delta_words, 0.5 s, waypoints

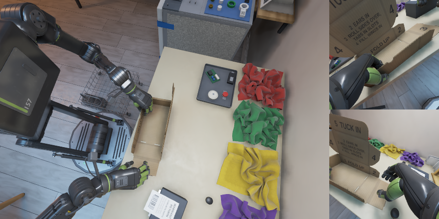R -117 714 49, 19 87 45, 98 -15 -11, 40, tips 15 19 124, 21 74 125, 4 75 126, -12 75 122, -27 77 109. L -116 797 303, -3 98 -18, -92 5 40, 0, tips 15 -41 124, 21 -56 126, 4 -53 125, -12 -51 122, -28 -54 109. Base. Camera 1615, -1 93 37, 100 1 0

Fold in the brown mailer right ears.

R right 5 down 2 away 1 close 1t500500500i501499500m500499500r500500500l500500500 L right 1 down 2 away 2 tipaway 0t505461476i498524488m500509495r500504498l499502500 B500500500
